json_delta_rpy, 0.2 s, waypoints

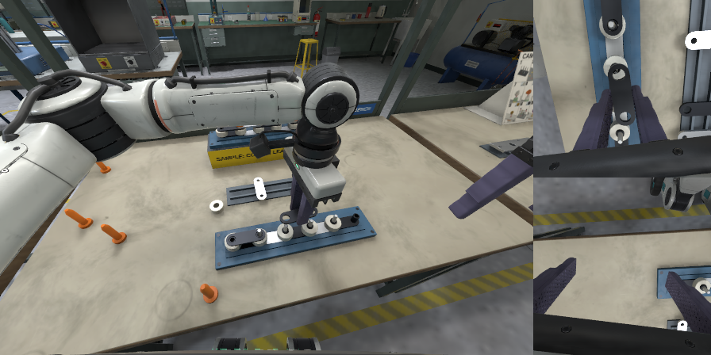R 315 -390 198, 0 0 -100, 0 100 0, 128. L 372 -73 99, 0 0 -100, 96 29 0, 28. Base. Camera 151 0 446, 69 0 -72, 0 -100 0

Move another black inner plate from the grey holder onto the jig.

{"right": {"position": {"x": -0.2, "y": 0.1, "z": 0.1}}, "left": {"position": {"x": -8.8, "y": -1.6, "z": -25.7}, "rotation": {"roll": 0.0, "pitch": 0.1, "yaw": -4.0}, "grip": 0.13}, "base": {"forward": 0.0, "left": 0.1, "turn_left": 0.0}}
